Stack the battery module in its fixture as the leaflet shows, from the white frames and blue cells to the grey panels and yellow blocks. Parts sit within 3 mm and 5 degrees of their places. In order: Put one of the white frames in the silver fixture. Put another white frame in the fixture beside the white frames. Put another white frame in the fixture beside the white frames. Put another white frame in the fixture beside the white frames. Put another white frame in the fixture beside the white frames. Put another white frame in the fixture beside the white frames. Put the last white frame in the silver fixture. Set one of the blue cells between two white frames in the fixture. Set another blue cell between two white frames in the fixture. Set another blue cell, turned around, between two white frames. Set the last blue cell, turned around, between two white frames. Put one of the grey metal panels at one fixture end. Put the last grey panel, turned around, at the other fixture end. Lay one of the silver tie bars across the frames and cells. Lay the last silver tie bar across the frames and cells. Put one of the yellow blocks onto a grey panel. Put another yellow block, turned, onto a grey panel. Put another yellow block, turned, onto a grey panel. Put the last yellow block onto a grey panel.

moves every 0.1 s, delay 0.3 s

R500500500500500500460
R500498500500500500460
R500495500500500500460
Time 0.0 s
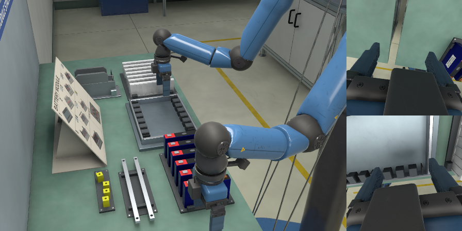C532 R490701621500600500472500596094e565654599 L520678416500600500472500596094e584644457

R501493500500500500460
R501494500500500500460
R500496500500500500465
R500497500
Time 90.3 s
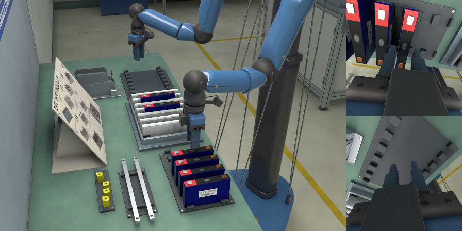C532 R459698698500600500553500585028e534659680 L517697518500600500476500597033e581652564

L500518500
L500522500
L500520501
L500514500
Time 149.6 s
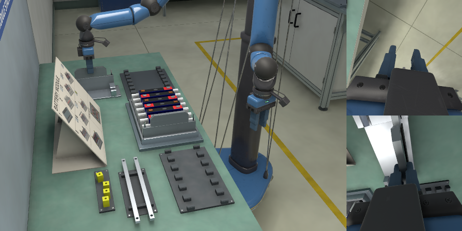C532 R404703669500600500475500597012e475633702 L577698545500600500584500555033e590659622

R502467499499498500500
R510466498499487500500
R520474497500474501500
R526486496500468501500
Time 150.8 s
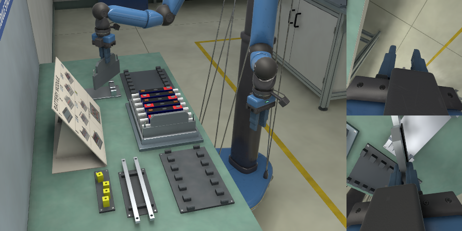C532 R425688665500600500407500536012e491646705 L577698545500600500584500555033e590659622

R529498496500465500500
R529498497500465501500
R529498498499465502500
R529497498499465503500
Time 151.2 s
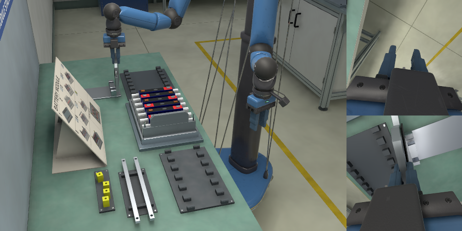C532 R437688663500600499402500482012e500651707 L577699545500600500584500555033e590659622

R529497498499465503500
R530496498499465503500
R530496498499466503500
R529496498499466503500
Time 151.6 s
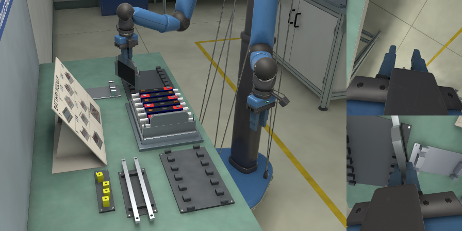C532 R450688662497600498426496433012e509655710 L577699545500600500584500555033e590659622

R529495497499465503500
R529495495500465504500
R529496490501466503500
R528497477501471501500
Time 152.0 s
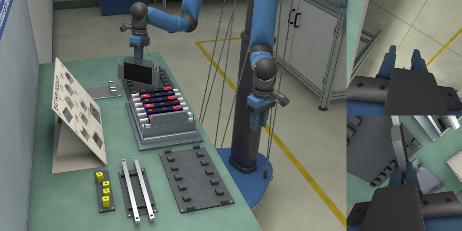C532 R463687661494600494471492405012e519658715 L577699545500600500584500555033e590659622

R524498463501479500500
R517501457502489498500
R510504458504496496500
R504505470505499496500
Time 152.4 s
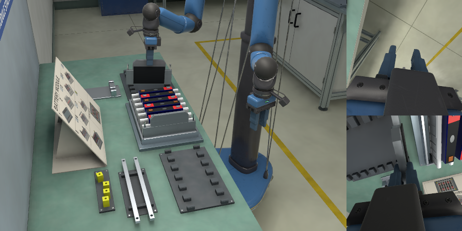C532 R476687650494600493522494403012e523659714 L577698546500600500584500555033e590659622

R500505484504501498500
R500503495502501499500
hold
hold
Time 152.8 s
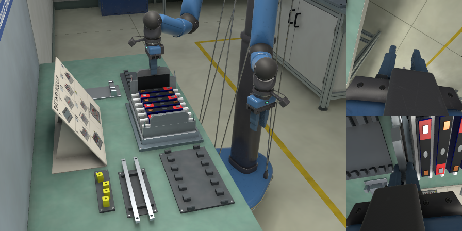C532 R479690637500600499526499403012e519656704 L577699545500600500584500555033e590659622

R500497501
R500498499
R500501494
R501504491
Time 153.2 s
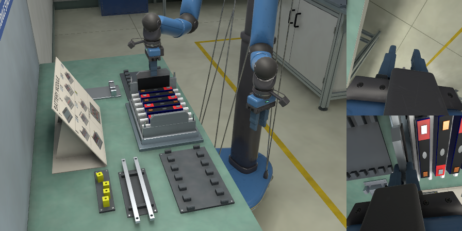C532 R479690637500600500525500403012e518655703 L577698546500600500584500555033e590659622

R502505493500500501500
R501506497
R501508499
R501511500
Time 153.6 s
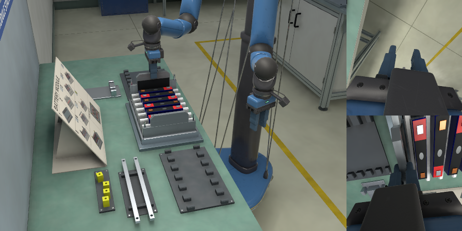C532 R479693634500600500525500403012e518654701 L577699545500600500584500555033e590659622

R500517500
R497521500
R493516498
hold
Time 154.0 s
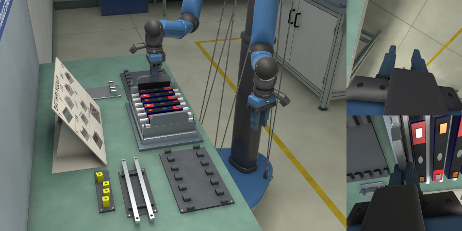C532 R481696634498600500525500403011e518655701 L578698546500600500584500555033e590659622

hold
R499499500
R501497501500500500500
hold
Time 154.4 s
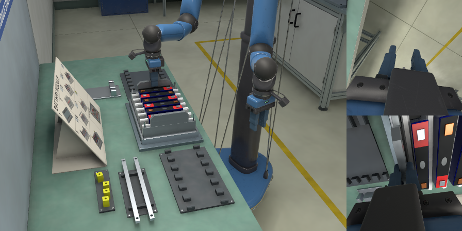C532 R480701633501600501525501403012e518655702 L576699545500600500584500555033e590659622

hold
hold
hold
hold
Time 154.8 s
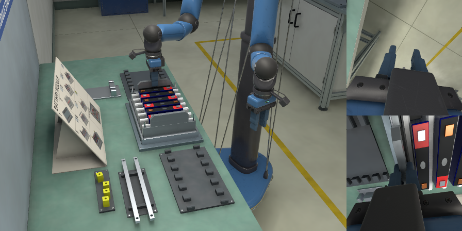C532 R480701634501600501525501403012e518655702 L577699545500600500584500555033e590659622

R501499501500500500512
R501499500
hold
hold
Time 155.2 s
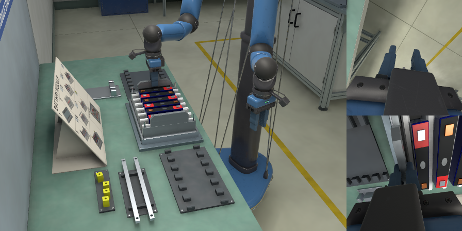C532 R480701634501600501525501403012e518655702 L577698545500600500584500555033e590659622

L499500500
R499498500499500501500 L495500500500498500500
R498493500 L488500500500496500500
R498485500499500501500 L475500500500493500500
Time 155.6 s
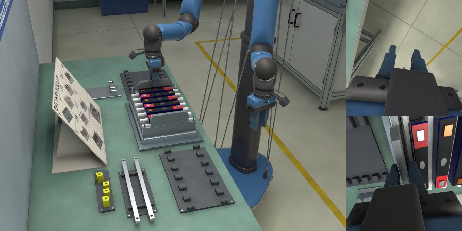C532 R480701633501600501525501403024e518655702 L577699545500600500584500555033e590659622

R498478503 L464501499500490500500
R494478517499505501500 L457502499500487500500
R489482534498511501500 L454501499500486500500
R487492545498514501500 L456501500500487501500
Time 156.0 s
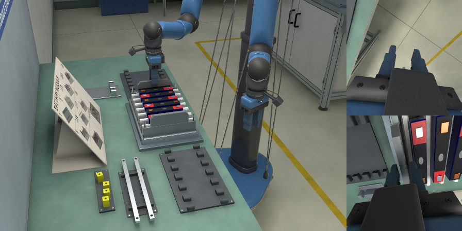C532 R479695634499600499525499403024e518655702 L567699545500600500578500563033e587659620

R486501549498515501500 L461500500500489501500
R485504550499516500500 L472500500500492500500
R484504550500516500500 L483500500499495500500
R484504550501516500500 L492500500
